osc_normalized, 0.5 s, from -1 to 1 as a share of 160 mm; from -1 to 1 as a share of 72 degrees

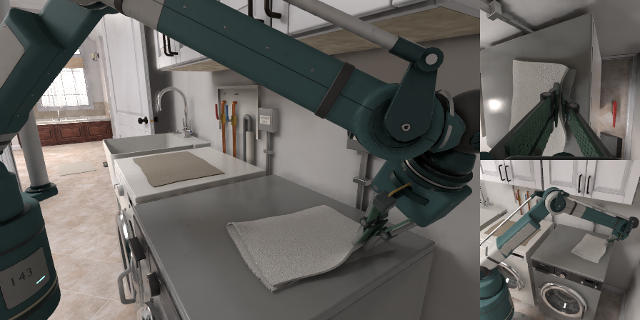R 1020 81 889, -24 43 -87, 60 -64 -48, 3. Camera 871 -458 1200, -23 94 -26, 97 24 -1

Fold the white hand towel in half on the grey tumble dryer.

[-0.025, 0.019, 0.034, 0.000, 0.000, 0.000, 0.71]
